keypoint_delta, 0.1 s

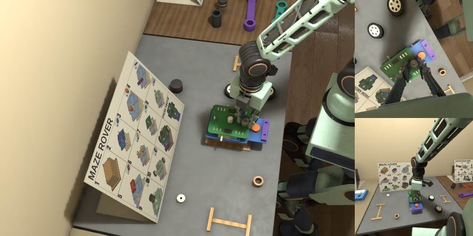R 124 1025 614, 0 100 0, 83 0 -56, 24. Base. Camera 1140, -7 85 52, 100 8 0

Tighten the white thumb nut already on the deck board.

R499500499514500507489499493 B500500500
